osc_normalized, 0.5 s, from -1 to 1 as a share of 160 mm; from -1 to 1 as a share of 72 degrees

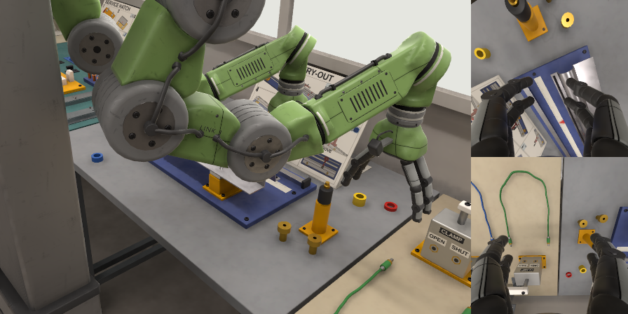R 428 -324 233, 0 0 -100, 0 100 0, 126, tips 18 -74 147, 18 74 147, -18 74 147, -18 -74 147. L 511 -13 170, 0 0 -100, -90 44 0, 52, tips 18 34 146, 18 -34 146, -18 -34 146, -18 34 146. Base. Camera -278 -621 693, 62 61 -49, 72 -69 5

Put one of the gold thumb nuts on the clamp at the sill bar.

[-0.001, 0.007, 0.002, 0.000, 0.000, 0.000, -1.00, 0.000, 0.000, 0.000, 0.000, 0.000, 0.000, 0.000, 0.000, 0.000, 0.000, 0.000, 0.000, -0.001, 0.007, 0.000, 0.000, 0.000, 0.000, 0.18, 0.000, 0.000, 0.000, 0.000, 0.000, 0.000, 0.000, 0.000, 0.000, 0.000, 0.000, 0.000, 0.036, -0.054, -0.052]
